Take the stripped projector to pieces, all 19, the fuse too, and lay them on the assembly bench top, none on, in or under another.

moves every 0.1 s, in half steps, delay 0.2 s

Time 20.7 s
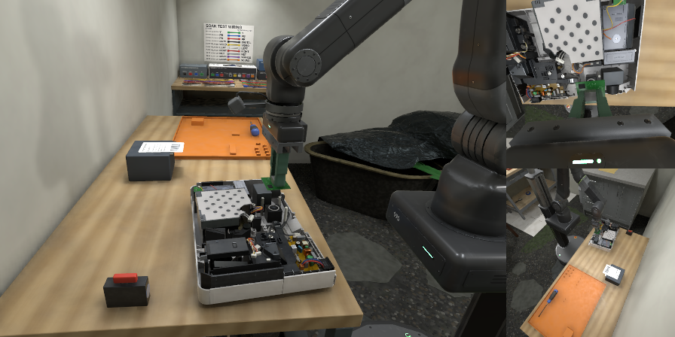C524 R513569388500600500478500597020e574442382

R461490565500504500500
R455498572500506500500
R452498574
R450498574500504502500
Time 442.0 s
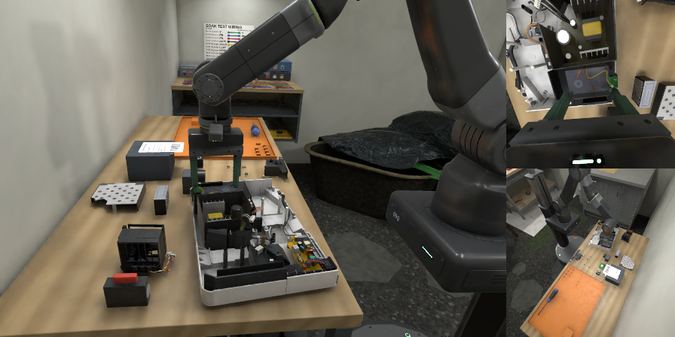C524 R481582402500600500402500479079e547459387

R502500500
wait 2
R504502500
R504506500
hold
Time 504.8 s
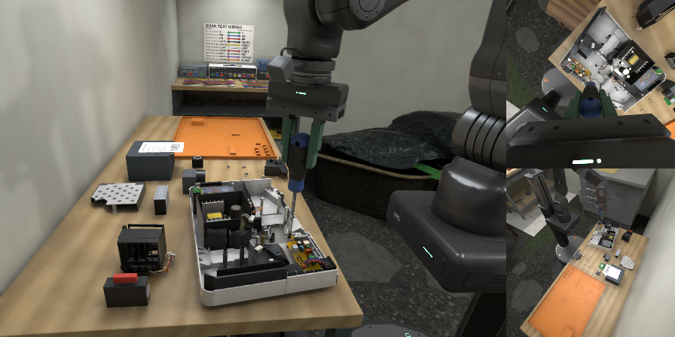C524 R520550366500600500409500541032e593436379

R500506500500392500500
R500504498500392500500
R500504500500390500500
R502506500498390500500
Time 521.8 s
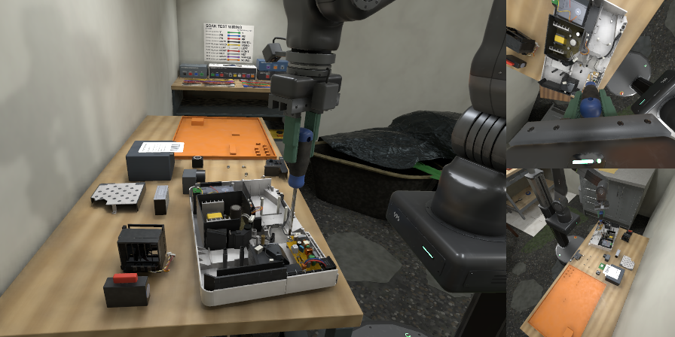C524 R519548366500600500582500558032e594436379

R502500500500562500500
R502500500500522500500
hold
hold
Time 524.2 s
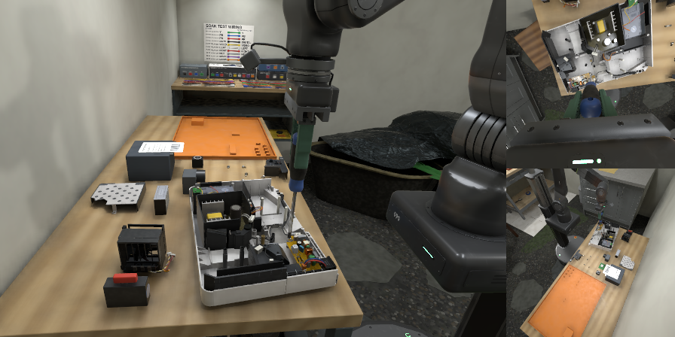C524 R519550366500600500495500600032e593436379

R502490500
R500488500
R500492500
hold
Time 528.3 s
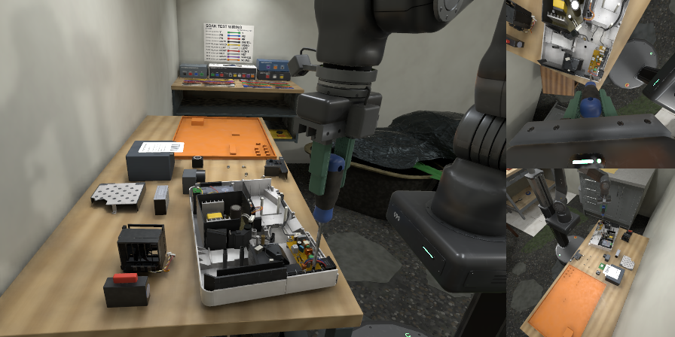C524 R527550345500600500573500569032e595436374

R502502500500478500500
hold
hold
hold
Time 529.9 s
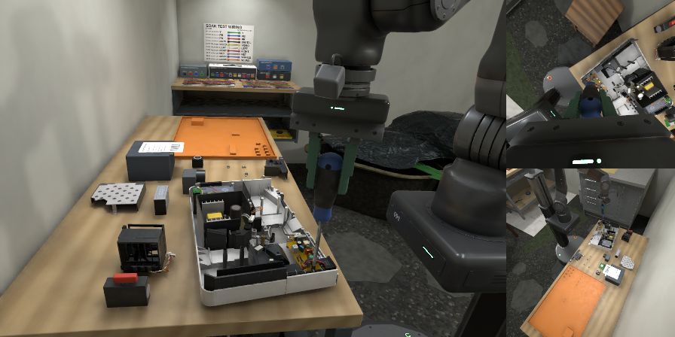C524 R527550345500600499403501525032e595436373

R500504502500398502500
R500504502500400502500
R500504502500400502500
R500504502500400502500
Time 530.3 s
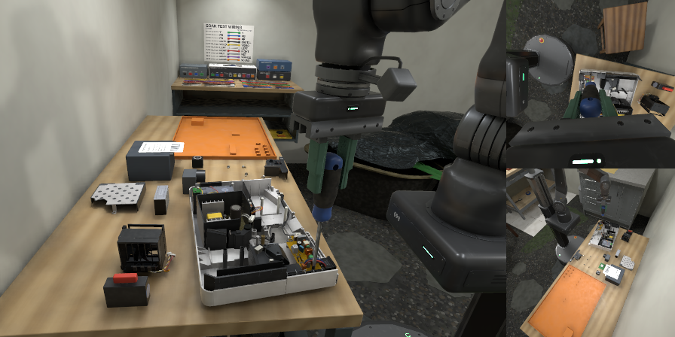C524 R527550345501600499409500459032e595436374

R500502500500398502500
R500502500500398502500
R500502500500400502500
R500504502500406502500
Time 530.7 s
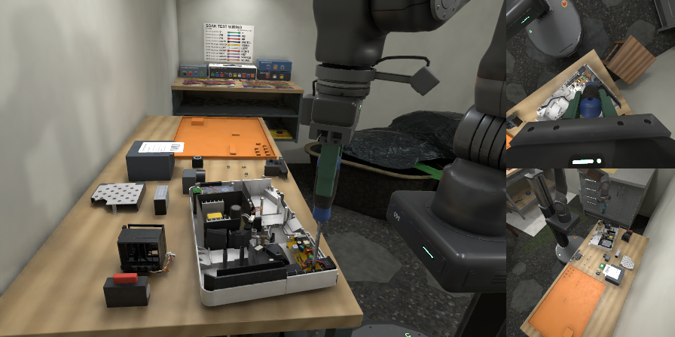C524 R527550345500600499471500404032e595436374

R500504502500442500500
R498504502500480500500
hold
hold
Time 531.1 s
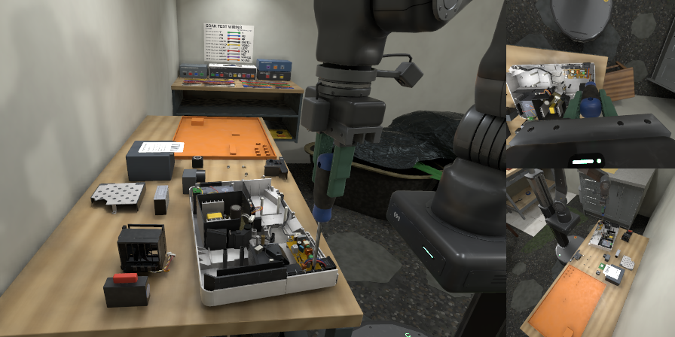C524 R527550345500600500531500405032e595436373

R500498502
R500492502
R500488502500500502500
R500488502500508502500
R502492500500546500500
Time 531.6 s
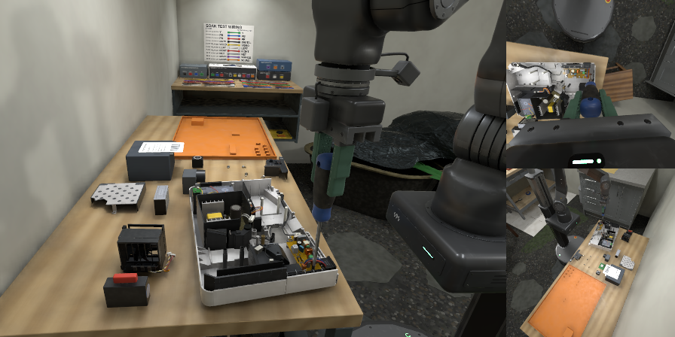C524 R527550346501600500534500406032e595436374

R502496500500586500500
R502498502500604500500
R502498502500606500500
R502498502500606500500
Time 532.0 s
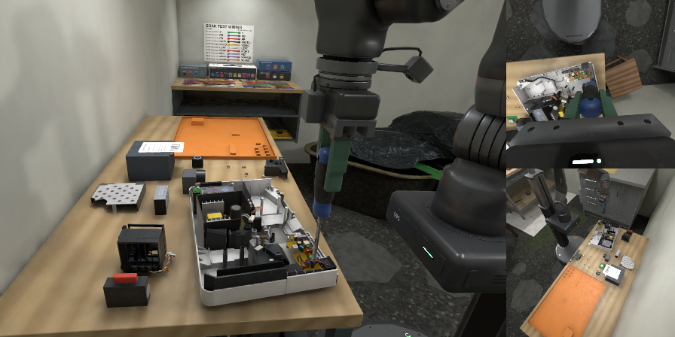C524 R527548345500600500501500400032e596436374

R502498502500608500500
R502500502500608500500
R500500500500608500500
R500498500500608500500
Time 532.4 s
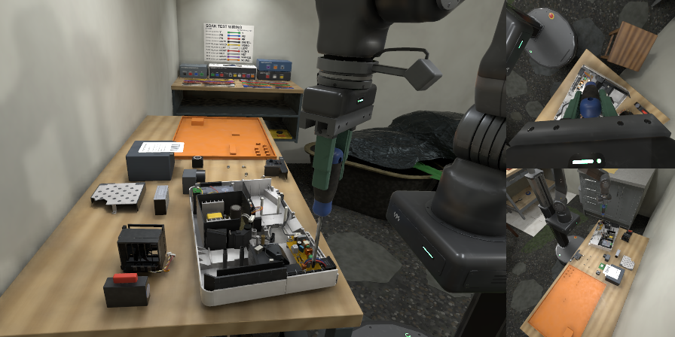C524 R527548346500600500428500431032e597436374

R500498500500608500500
R502500500500608500500
R502500500500606500500
R500498502500606500500
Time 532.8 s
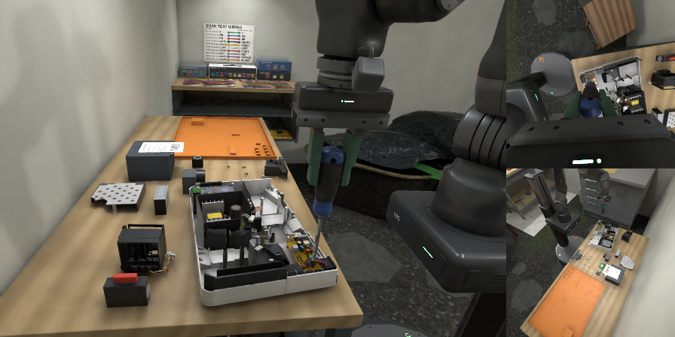C524 R527548345500600500400500506032e597436374

R500498502500608500500
R502500502500608500500
R502500502498608500500
R500498502498608500500
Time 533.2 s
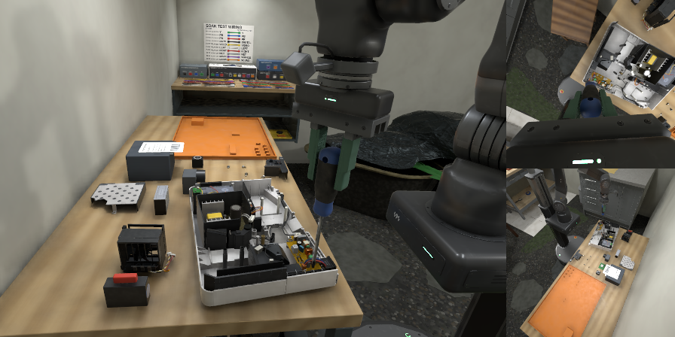C524 R527548345500600500436500577032e596436374

R500498502500608500500
R502498502500608500500
R502498500500608500500
R502498500500608500500
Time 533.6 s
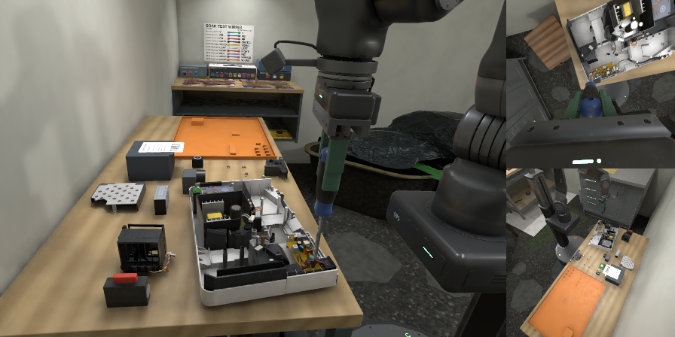C524 R526548346500600500512500599032e596436374

R500498502500606500500
R500498502500606500500
R500498502500600500500
R502500502500562500500
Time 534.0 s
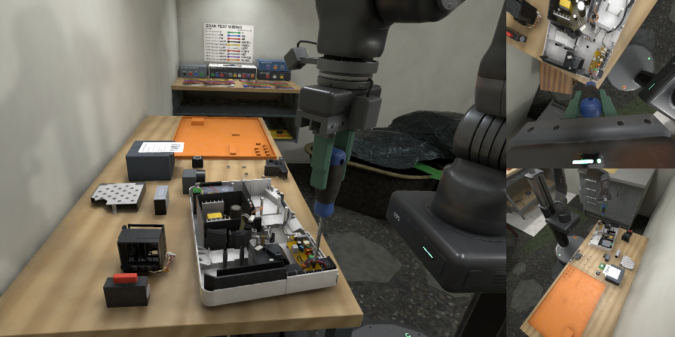C524 R527548345500600500581500559032e597436374

R502500502498522500500
hold
R500498502500500500500
hold
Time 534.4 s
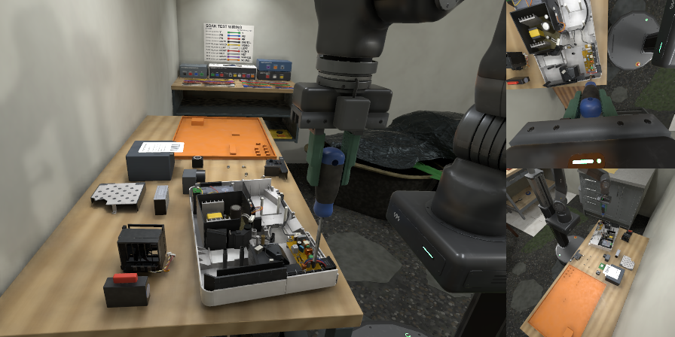C524 R527548346500600500599500515032e596436374

R502504500
R502508500
R502510500
R500510500500494500500
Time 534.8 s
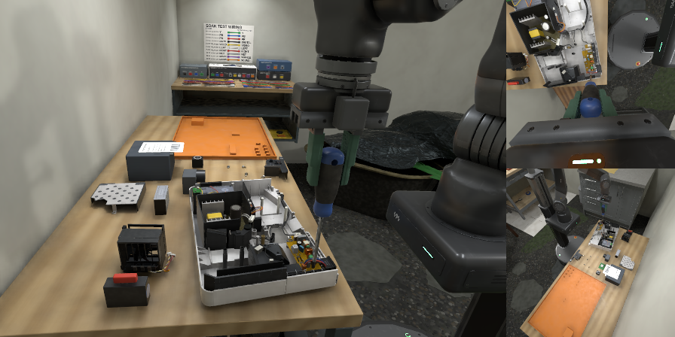C524 R526548346500600500599500514032e596436374

R500506500500456500500
R502502500500414500500
R502504502500394500500
R502504502500392500500
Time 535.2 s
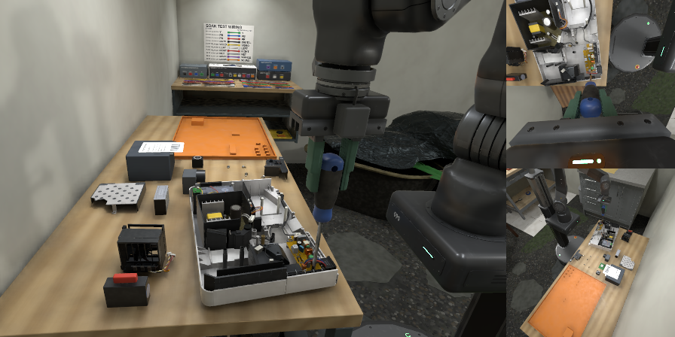C524 R526550345500600500598500521032e595436373

R502504502500392500500
R500504502500390500500
R500504502500390500500
R500504502500392500500
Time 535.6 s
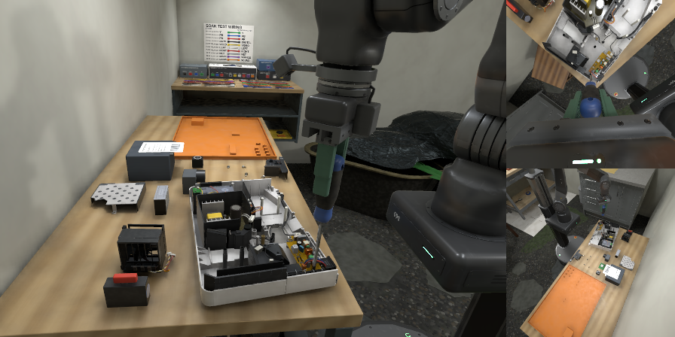C524 R527550345500600500547500588032e595436373

R500504500500392500500
R500504500500392500500
R500504500500390502500
R500504502500390502500
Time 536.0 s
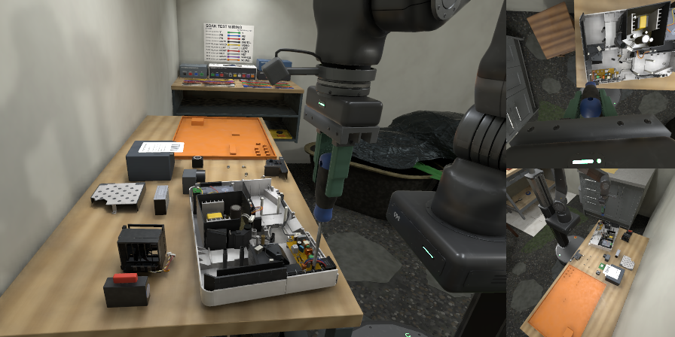C524 R527550345500600499477501597032e595436373

R500504502500392502500
R500504502500392502500
R500504502500390502500
R500504502500390502500
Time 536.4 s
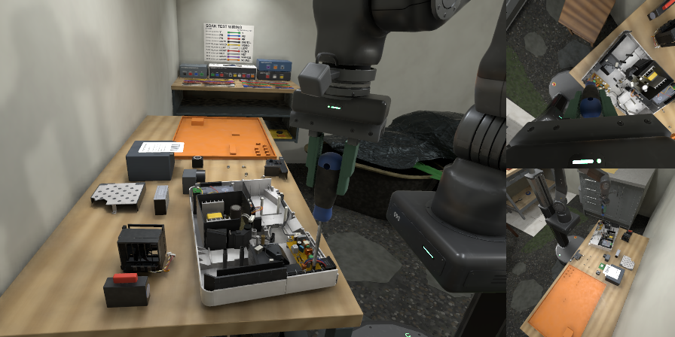C524 R527550345500600499408501540032e595436373

R500504502500392502500
R500502502500392502500
R500502502500390502500
R500502502500390502500
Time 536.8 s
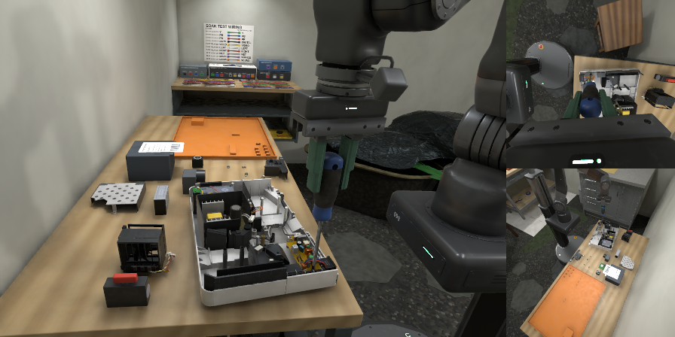C524 R527550345500600499405500470032e595436374

R500502502500392502500
R500502502500392502500
R500502502500390502500
R500504502500398500500
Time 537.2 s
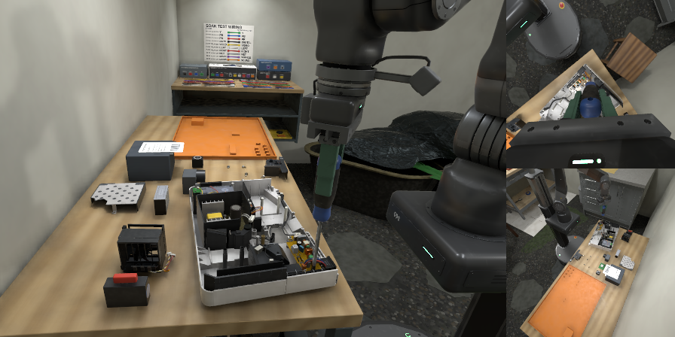C524 R527550345500600499466500406032e595436374

R498504500500436500500
hold
R500504502500496502500
hold
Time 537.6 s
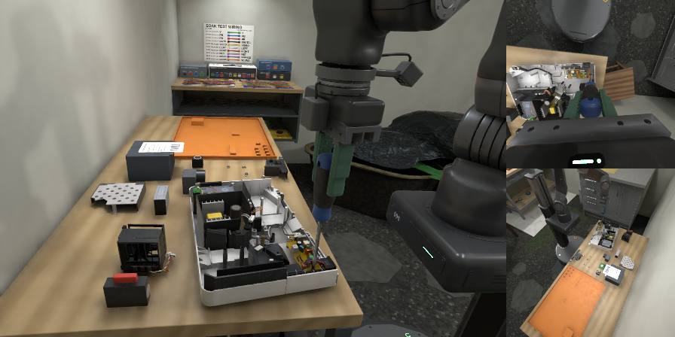C524 R527550346501600500530499405032e595436373

hold
R500498502
R500494502
R500488502
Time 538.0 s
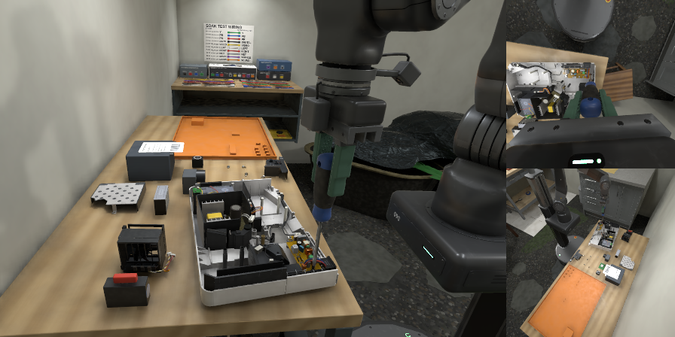C524 R527550346500600500534499406032e595436374

R500488502500508500500
R502492500500546500500
R502496500500586500500
R502498502500602500500
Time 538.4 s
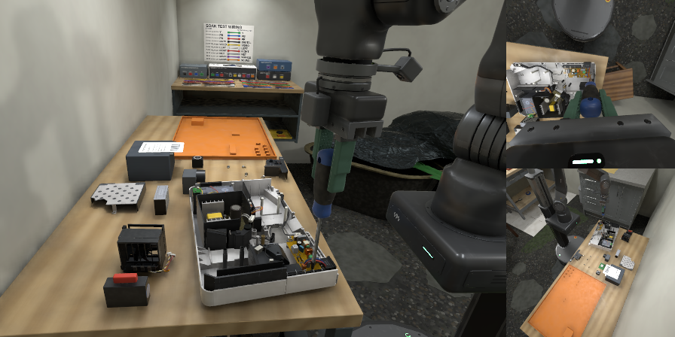C524 R527548346500600500532500405032e596436374

R500498502500606500500
R500498500500608500500
R502498500500608500500
R502498502500608500500
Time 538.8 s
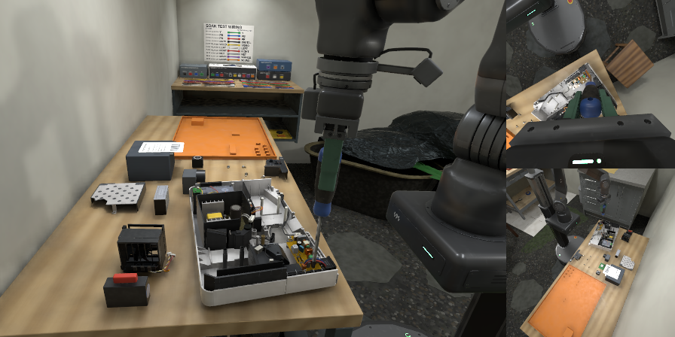C524 R527548346500600500462500408032e597436374

R502500502500608500500
R502500502500606500500
R502498500500606500500
R500498500500608500500
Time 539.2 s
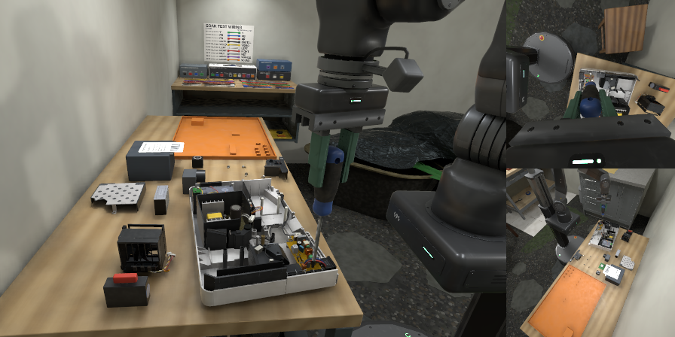C524 R527548346500600500406500465032e597436374

R500498502500608498500
R500500502500608498500
R502500500500608500500
R502500500500608500500
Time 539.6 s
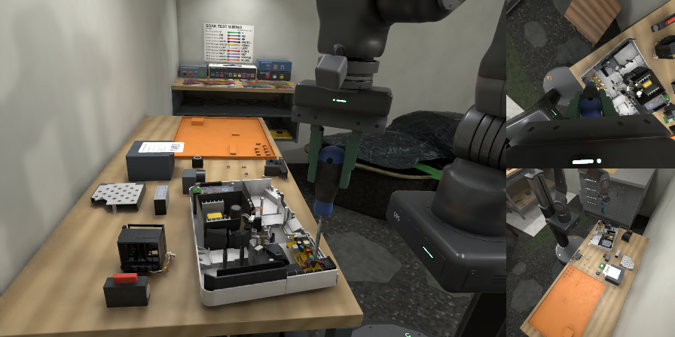C524 R527548345500600500410500544032e597436374

R500500502500608500500
R500500502500608500500
R502498502500608500500
R502498500500606500500
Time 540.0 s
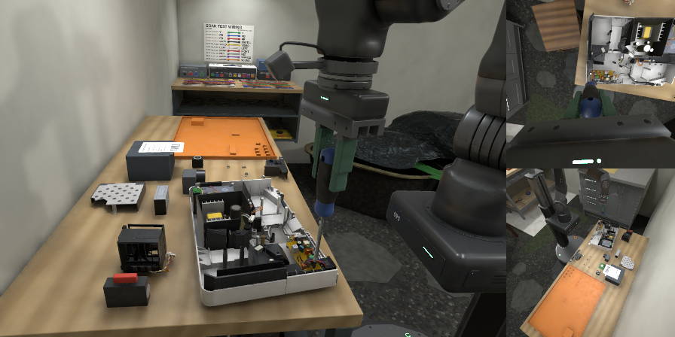C524 R527548345500600500472500596032e596436374

R500500500500606500500
R500500502500608500500
R500498504500608500500
R500498502500608500500
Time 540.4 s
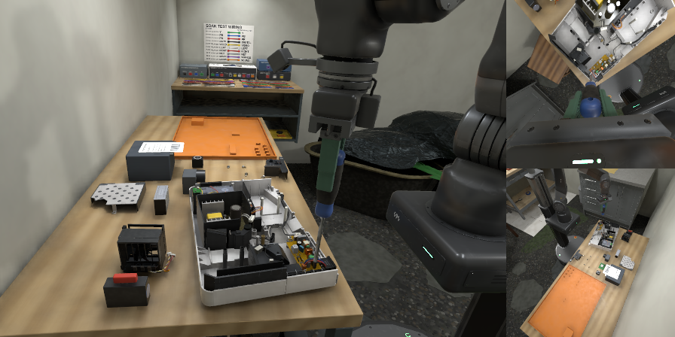C524 R527548345500600500550500586032e596436374

R500498500500600500500
R502498500500562502500
R502498502500522502500
hold
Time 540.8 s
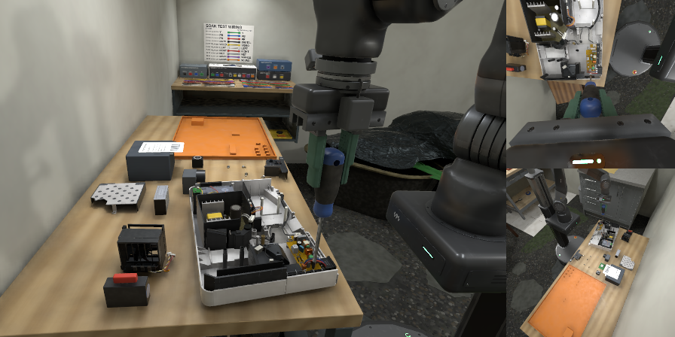C524 R526548345501600500597499524032e596436374

hold
R500504500
R502508500
R502510500
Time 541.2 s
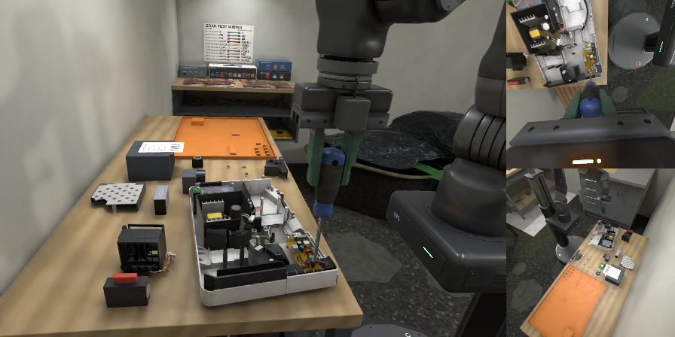C524 R527548346500600500599500514032e597436374

R502508502500494500500
R502504500500456500500
R500504500500414500500
R500504500500394500500
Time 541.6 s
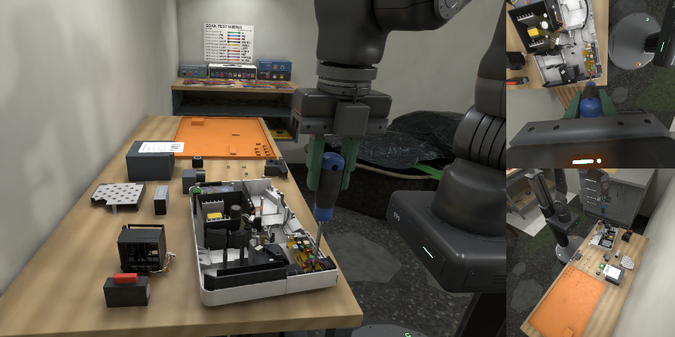C524 R527550345500600500599500515032e596436374

R500502500500392500500
R500502500500392500500
R500502500500390500500
R500502502500390500500
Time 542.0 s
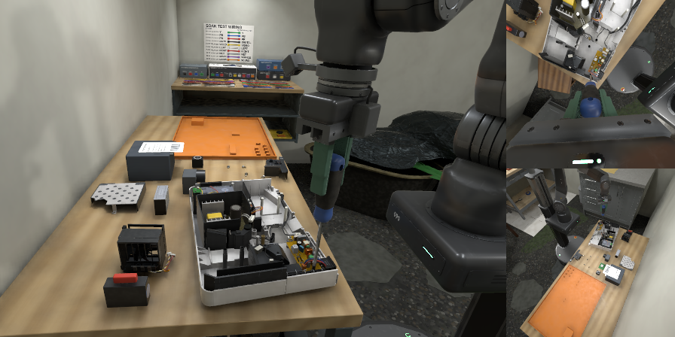C524 R527550345500600500563500577032e595436373

R500502502498392500500
R502502502500392500500
R502500502500390500500
R502502502500390500500
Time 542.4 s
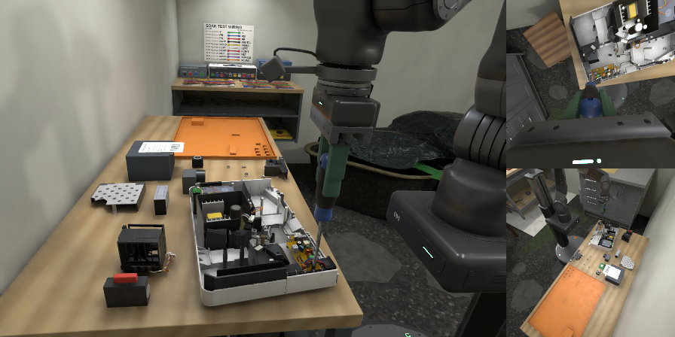C524 R527550345500600500486500599032e595436373

R502502502500392500500
R502502502500392500500
R500502502500392500500
R500502502500392500500
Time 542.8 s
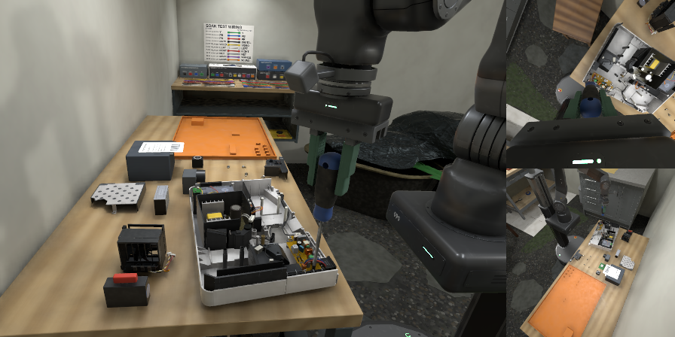C524 R527550345500600500418500557032e596436374

R500502502500392502500
R500502502500392502500
R500502502500392502500
R500502502500392502500
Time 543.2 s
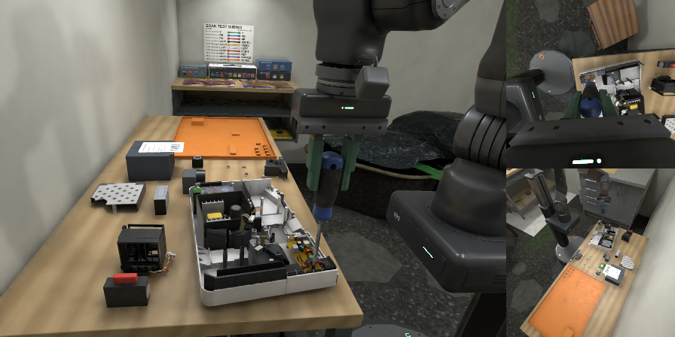C524 R527550345500600499402500478032e596436374

R500504500500392502500
R500504500500392502500
R500504500500392500500
R500504500500392500500
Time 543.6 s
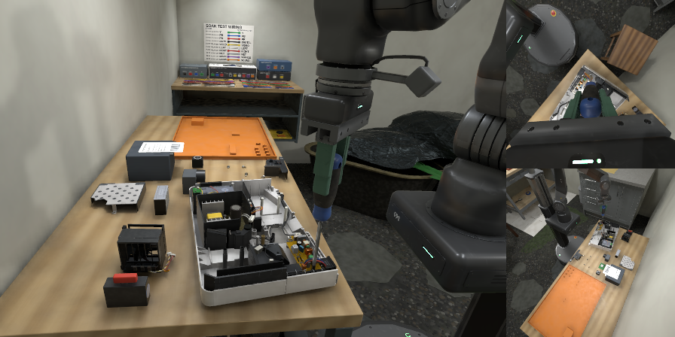C524 R527550345500600500449500414032e596436374

R500504500500400500500
R502504502498438502500
R502504502498478500500
R500504500
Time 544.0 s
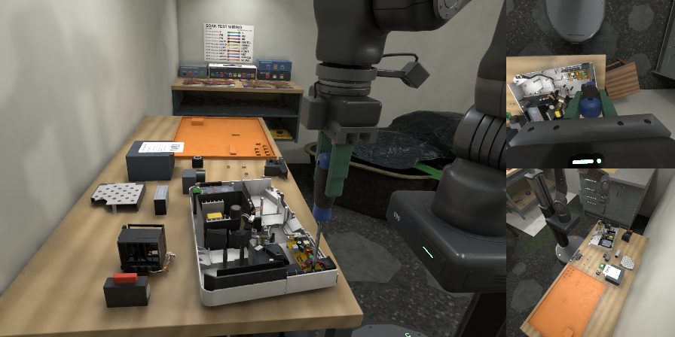C524 R527550345501600500526500404032e595436373

hold
hold
R502498500
R502492502
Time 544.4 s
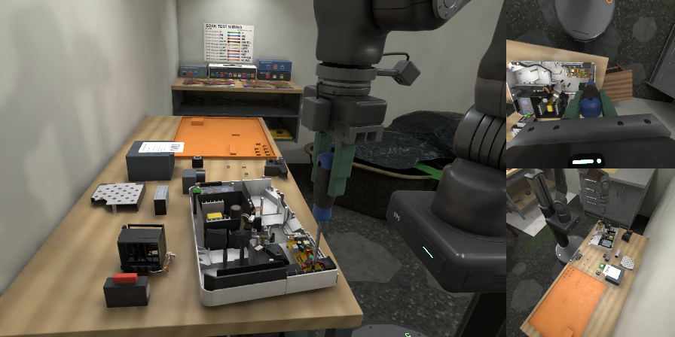C524 R527550345500600500536500407032e595436373

R502488502
R502486500500508500500
R500492500500546500500
R500498502500586500500
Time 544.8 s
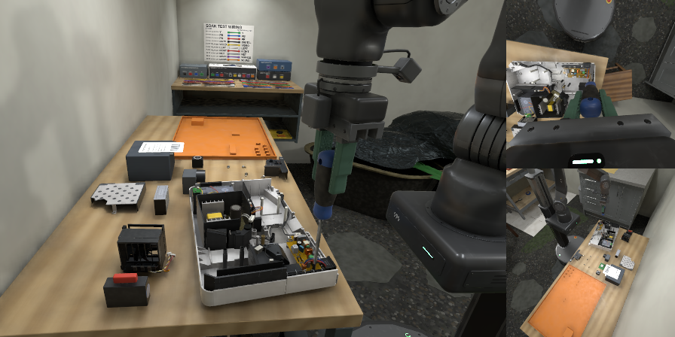C524 R527549345501600500536499407032e596436374

R500500502500604500500
R502498502500608500500
R502498500500608500500
R500500500502606500500
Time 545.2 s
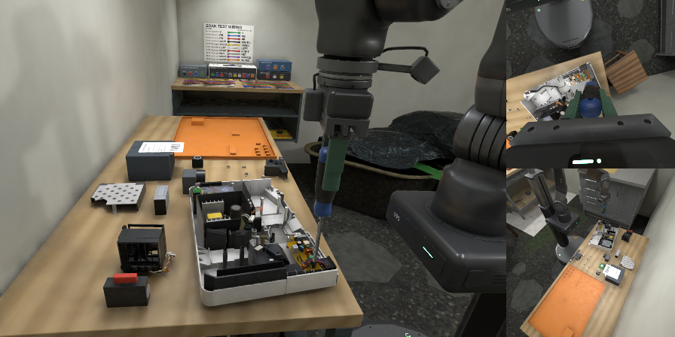C524 R527548345500600499482500402032e597436374

R500500500502606500500
R502500500500608500500
R502500502500608500500
R500500502500608500500
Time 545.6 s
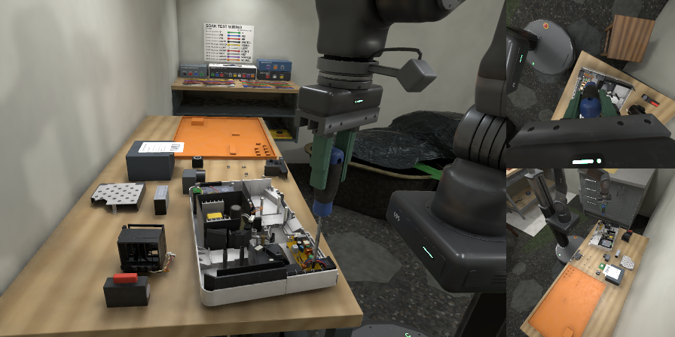C524 R527548345500600500416500445032e596436374

R500498502500608500500
R500498502500608500500
R500498502500608500500
R500498500500608500500
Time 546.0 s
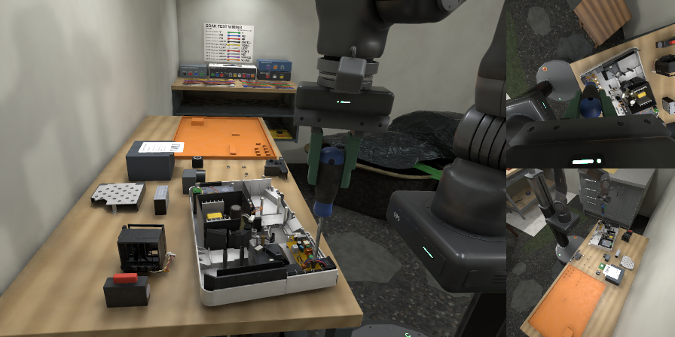C524 R527548345500600500401500514032e596436374

R502498500500608500500
R502498502500606500500
R502498502500606500500
R502498502498608500500
